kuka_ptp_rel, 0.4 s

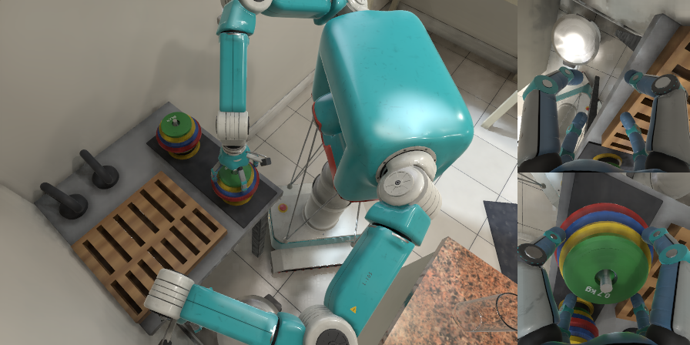R joints 121 12 -109 88 121 -54 66, 385 67 870, 2 2 -100, 95 30 2, 109, tips 0 -61 123, 61 0 123, 0 62 124, -62 0 123. L joints 52 59 -35 83 -107 101 48, 519 410 859, 0 0 -100, 93 38 0, 66, tips 0 39 123, 39 0 123, 0 -39 123, -39 0 123. Torso joints 379. Base. Camera 382 499 1670, -7 -47 -88, -99 11 2

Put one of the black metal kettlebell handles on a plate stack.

R: PTP_REL {A1 0.77, A2 0.95, A3 1.09, A4 0.15, A5 0.77, A6 -1.64, A7 -0.46}
R: GRIP(109.1)
